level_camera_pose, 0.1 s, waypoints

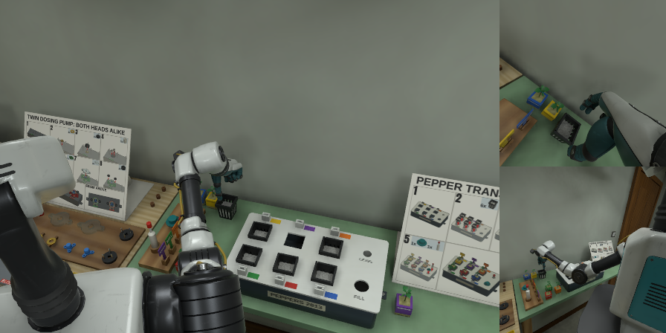R -126 876 993, 0 100 -1, 29 1 96, 71, tips 15 4 124, 24 89 126, 7 90 126, -10 40 66, -21 39 60. Base. Camera 997, -3 63 78, 100 6 0
R469719498500600499529501596071t500500500i500500500m500500500r500500500l500500500 B500500500

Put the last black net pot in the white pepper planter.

R468722500500600500535500594071 B500501500
